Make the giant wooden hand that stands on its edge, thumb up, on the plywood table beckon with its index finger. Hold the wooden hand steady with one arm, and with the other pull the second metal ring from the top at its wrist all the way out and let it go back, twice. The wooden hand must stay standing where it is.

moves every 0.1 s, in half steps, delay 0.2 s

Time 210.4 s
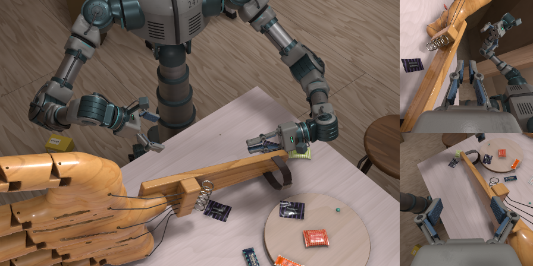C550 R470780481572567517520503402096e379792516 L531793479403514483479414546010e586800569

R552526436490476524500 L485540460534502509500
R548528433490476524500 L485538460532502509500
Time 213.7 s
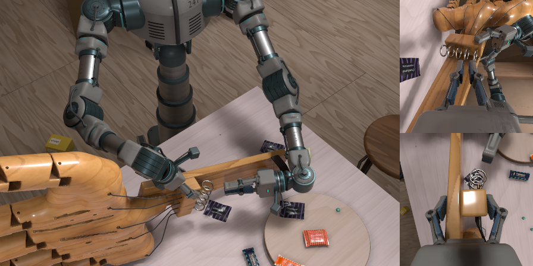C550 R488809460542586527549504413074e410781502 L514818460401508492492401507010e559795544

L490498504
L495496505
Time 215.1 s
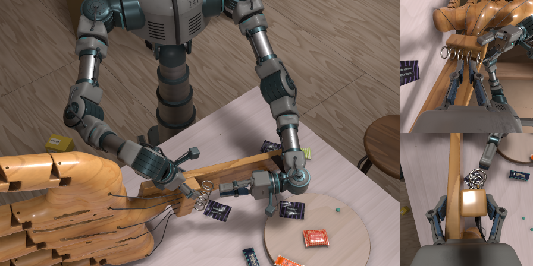C550 R488809460542586528549504413074e410780502 L511819460401508491491401507010e558796544

L470494503499502496500
L468496503
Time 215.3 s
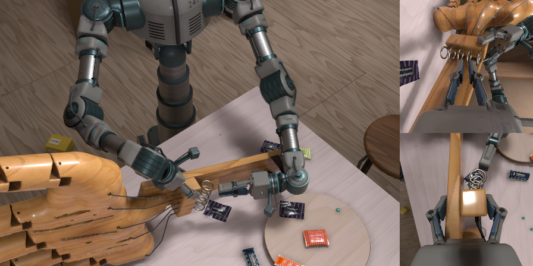C550 R488809460542586528549504413074e410780502 L509819460401509492490401508010e557796544

L468496503
L472498505
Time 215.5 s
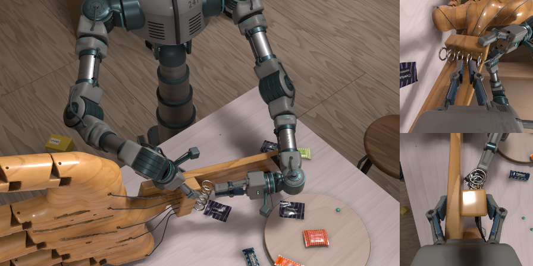C550 R488809460542586528549504413074e410780502 L506819460401510493489401508010e557796544

L483496505
L488496504
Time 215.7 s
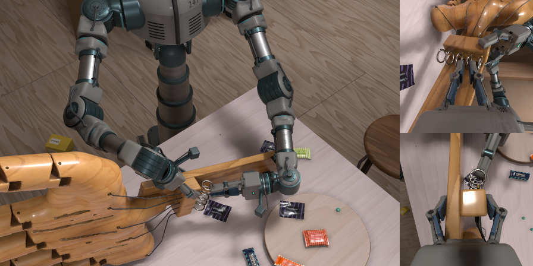C550 R488809460542586528549504413074e410780502 L503819460401510493489401508010e555797544

hold
hold
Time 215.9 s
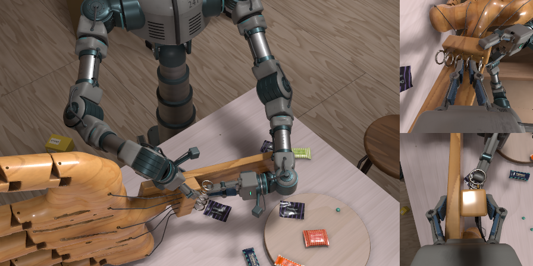C550 R488809460542586528549504413074e410780502 L502819460401510493489401508010e555797544

L499494506500500498489
hold
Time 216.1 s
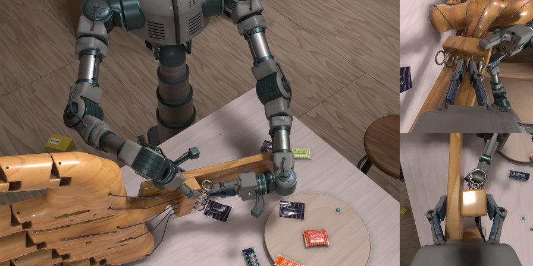C550 R488809460542586528549504413074e410780502 L501820460401510493489401508010e554798544

hold
hold
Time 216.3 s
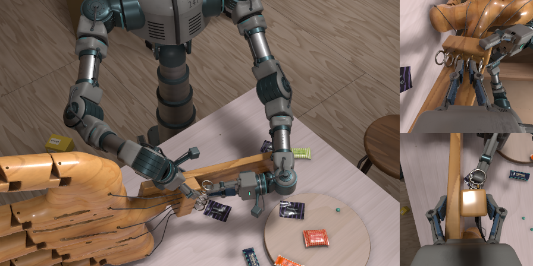C550 R488809460542586528549504413074e410780502 L501819460401511493489401508007e555798544

hold
hold
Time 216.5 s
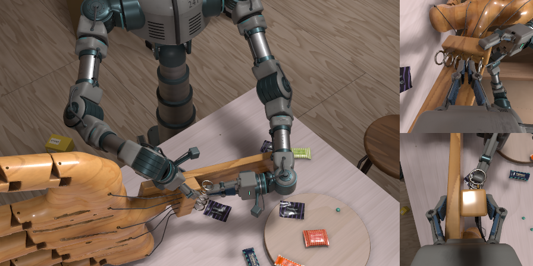C550 R488809460542586528549504413074e410780502 L501819460401510493489401508005e555798544

L505502507501500494500
L514510512502500488500
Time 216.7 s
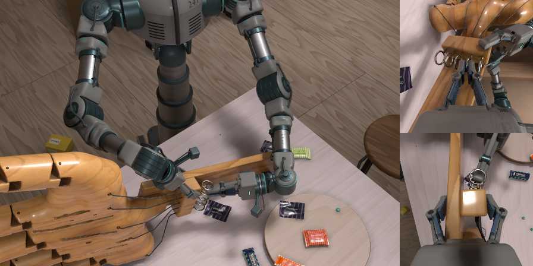C550 R488809460542586528549504413074e410780502 L501819460401510493489401509004e555798544

L528516520505498479500
L545522527505498471500
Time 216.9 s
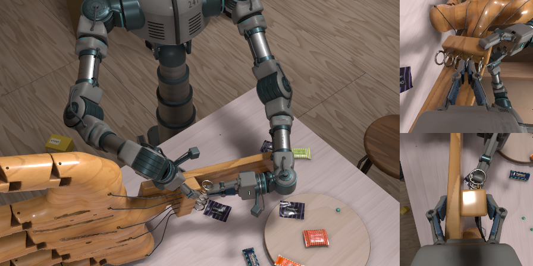C550 R488809460542586528549504413074e410780502 L501819460401512493487401509005e555798544

L554526530505498469500
L556526531505498469500
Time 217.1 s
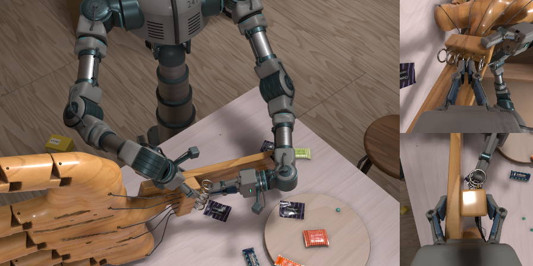C550 R487809461542586528550504413074e411780502 L503820462402519492480402508005e558798546

L556526529505498471500
L553526528504498475500
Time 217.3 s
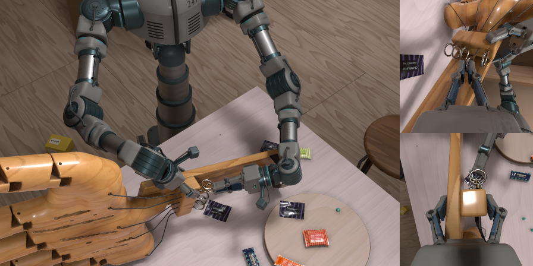C550 R487809461542586528550504413074e411780502 L507821464405529492471405507006e564798549

L546524523503498481500
L536520518502500488500
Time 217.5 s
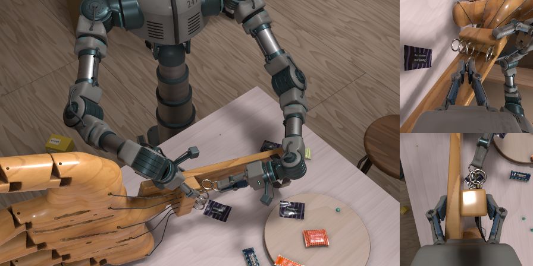C550 R487809461542586528550504413074e411780502 L511822466407537491463408506006e569798551

L526518512
L524516510503500491500
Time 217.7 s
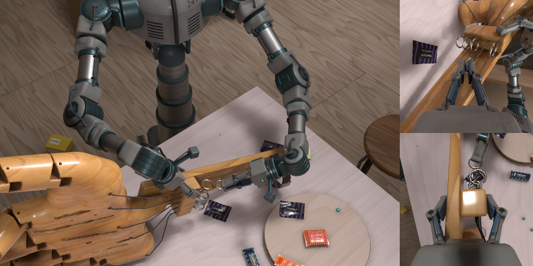C550 R487809461542586528550504413074e411780502 L514823468409540491459409506006e572798553

hold
hold
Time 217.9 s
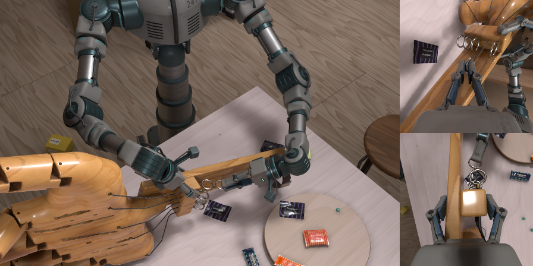C550 R487809461542586528550504413074e411780502 L514823468409541491459409506006e572798554

L515514506501500496500
L506512501502500500500
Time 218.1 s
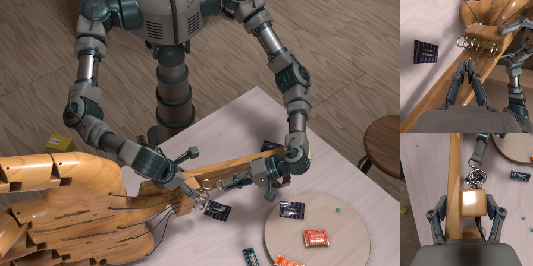C550 R487809461542586528550504413074e411780502 L514823468409541490458409506006e573797554

L491508493501502508500
L480504487501502516500
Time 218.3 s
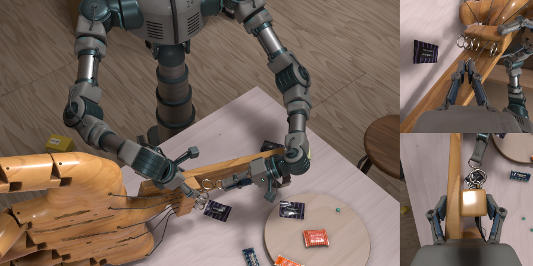C550 R487809461542586528550504413074e411780502 L513823468409541491459409506006e572797554

L473502482499502520500
L473502482500502522500
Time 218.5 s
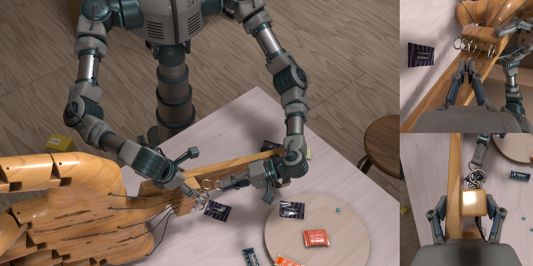C550 R487809461542586528550504413074e411780502 L511822466407535491464407506006e570798552

L473498482500500522500
L477496486499500520500
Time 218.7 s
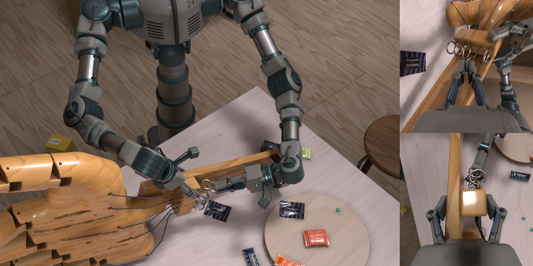C550 R487809461542586528550504413074e411780502 L506821463403523493477403507005e562798548

L488496490498500512500
L497496496499500506500
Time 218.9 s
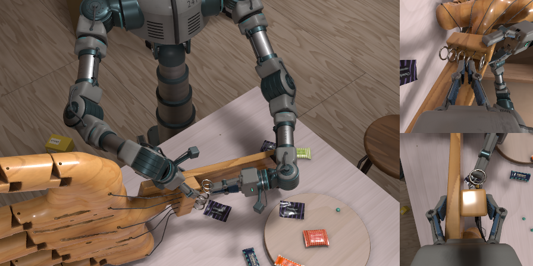C550 R487809461542586528550504413074e411780502 L502820462402516493484402508005e559798546

L500496500500500502500
hold
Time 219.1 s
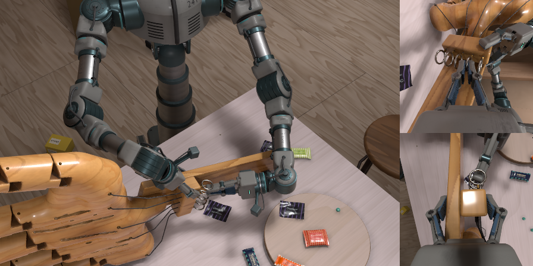C550 R488809461542586528550504413074e411780502 L501819461401511494488401508004e555798544

hold
L500498502
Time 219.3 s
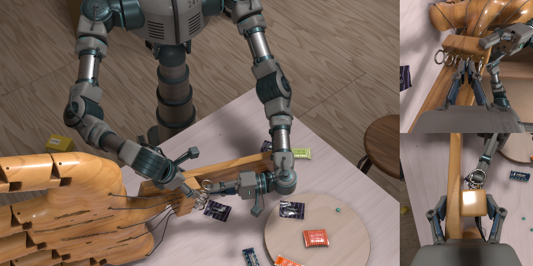C550 R488809461542586528550504413074e410781502 L501819461401510494489401508004e554797543

L507502505499498494500
L513510508500498488500
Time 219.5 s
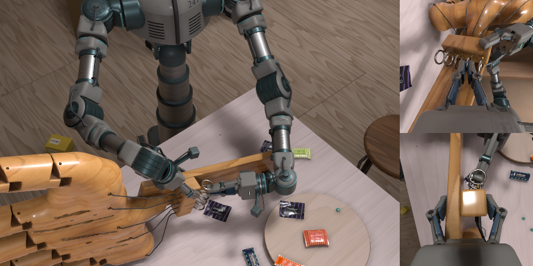C550 R488809461542586528550504413074e410781502 L501819461401510494489401508004e554797543

L529516515502498477500
L543524525503496471500
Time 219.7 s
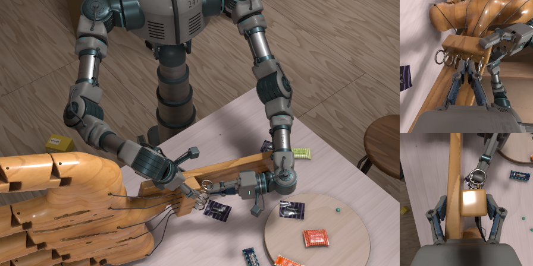C550 R488809461542586528550504413074e410781502 L501819461401512494488401508005e555797544

L554526531503496467500
L556528531503498467500
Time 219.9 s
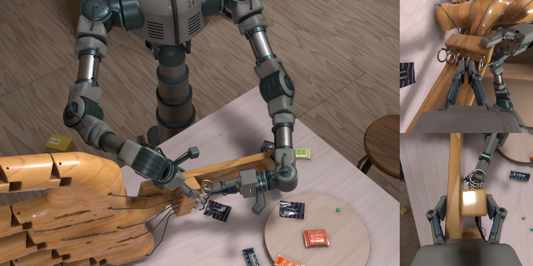C550 R488809461542586528550504413074e411780502 L503820462402519493480402507005e558798545

L556528529503500469500
L553526528502500473500
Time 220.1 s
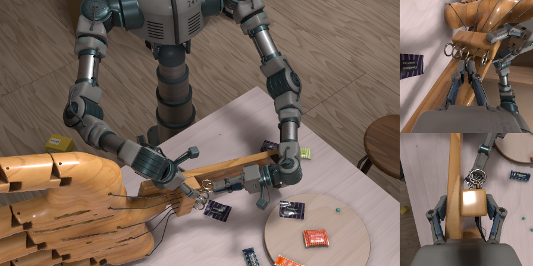C550 R487809461542586528550504413074e411780502 L507821464405529491470405507006e564798549

L544524523503500481500e521502517
L536522518502500488500e512504510
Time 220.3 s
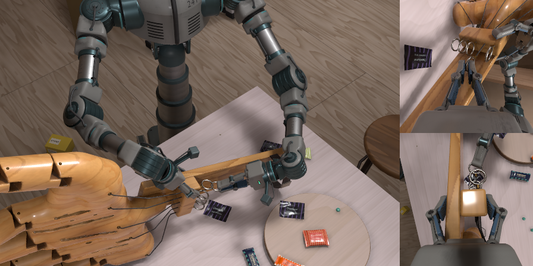C550 R487809461542586528550504413074e411780502 L511822466408537491462408506006e569798551

L526518512
hold
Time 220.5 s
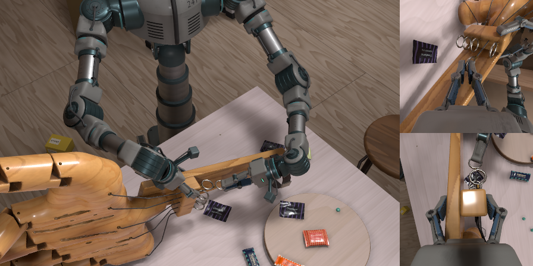C550 R487809461542586528550504413074e411781502 L514823468409540491459409505006e572798553

hold
hold
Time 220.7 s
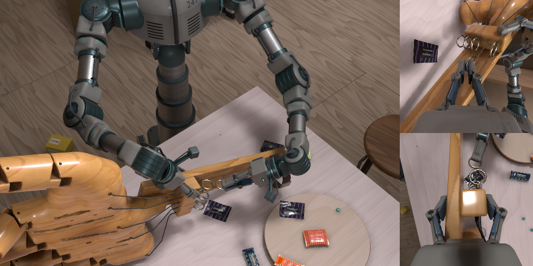C550 R487809461542586528550504413074e411781502 L514823468409541491459409506006e572798554

hold
L515514506501500494500
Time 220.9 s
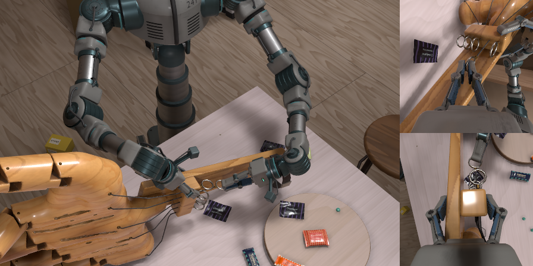C550 R487809461542586528550504413074e411781502 L514823468409541491459409506006e572798554

L504512501502500498500
L491508493499502506500
L480504487498502514500
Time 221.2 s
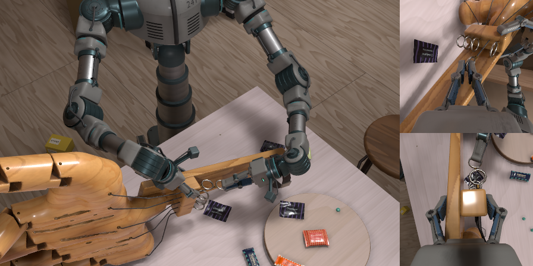C550 R487809461542586528550504413074e411781502 L514823468409541491459409505006e572798554

L473504484499502520500
L473502482500502522500
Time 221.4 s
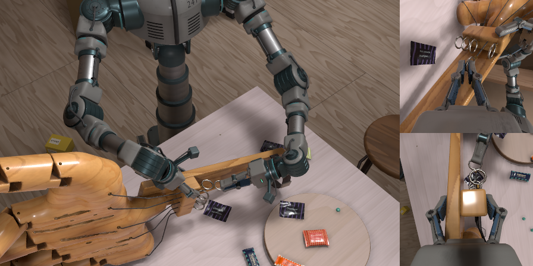C550 R487809461542586528550504413074e411781502 L512822467408537491462408506006e570798552

L473500484500502522500
L477498486499502518500
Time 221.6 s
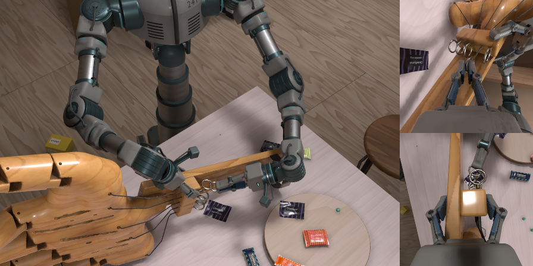C550 R487809461542586528550504413074e411781502 L508821464404528492471404507005e565799550

L486496490498500512500
L495498497499500506500
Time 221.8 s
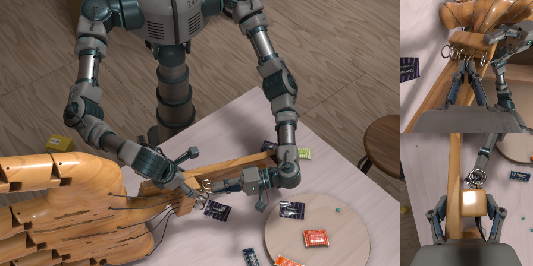C550 R487809461542586528550504413074e411781502 L504820462402518493481402507005e559799546

L500498500
L500498500500498500500
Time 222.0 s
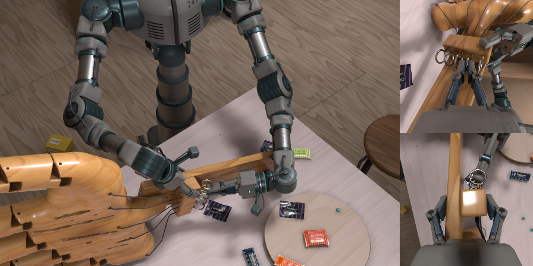C550 R487809461542586528550504413074e411781502 L501819461401512494487401508005e556798544

hold
hold
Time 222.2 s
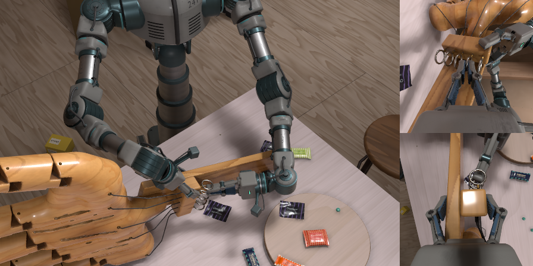C550 R488809461542586528550504413074e410781502 L501819461401511494489401508004e555798544

R500498502500500500522 L500498500500498498514
L500498500500498498506
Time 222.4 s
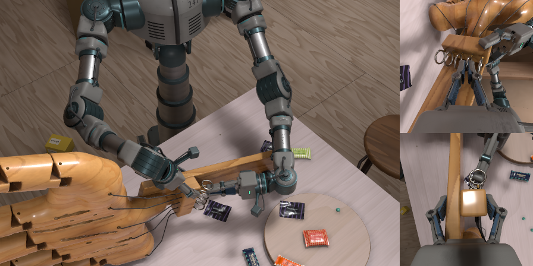C550 R488809461542586528550504413074e410781502 L501819461401510494489401508004e555798544

hold
R499496504
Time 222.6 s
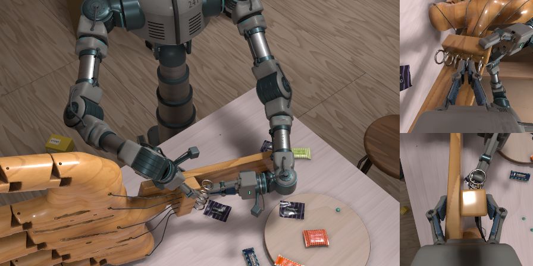C550 R488809461542586528550504413074e410781502 L501819461401510494489401508008e555798544

R499496504
hold
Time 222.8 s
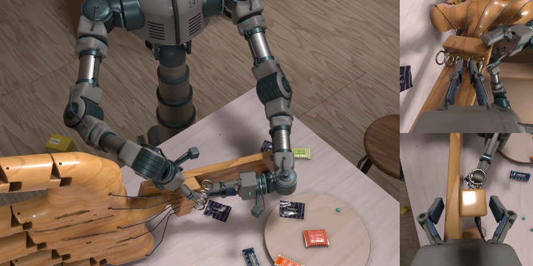C550 R488810460542586528550504413096e410781502 L502820460401511493489401508012e555798544

R500494502 L503496506
R503486504 L513494506
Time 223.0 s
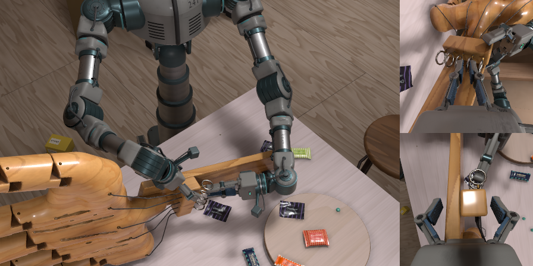C550 R487809461542586528550504413096e410781502 L502819460401511493488401508012e555798544

R507472505 L532488507
R512454508 L550480510
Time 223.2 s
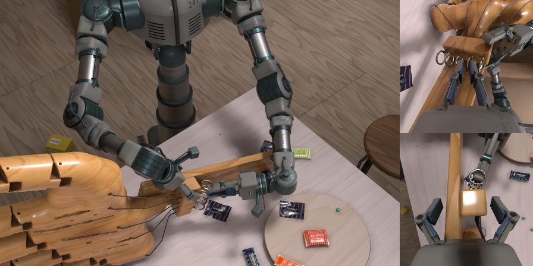C550 R488808461542586528550504413096e410780502 L503819460401511493488401508012e555798544

R511442514 L555460515
R508434525 L546432519
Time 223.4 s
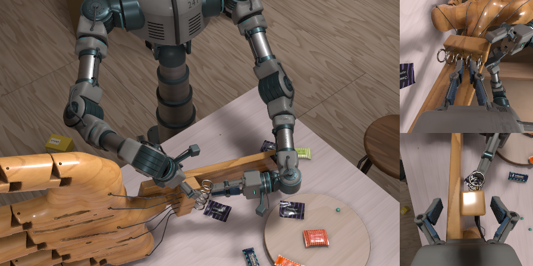C550 R489804461542586528550504413096e411778502 L508818461401511493488401507012e558797545

R502432536 L534410521498502500540
R495438545e483480497 L524402522498502500540
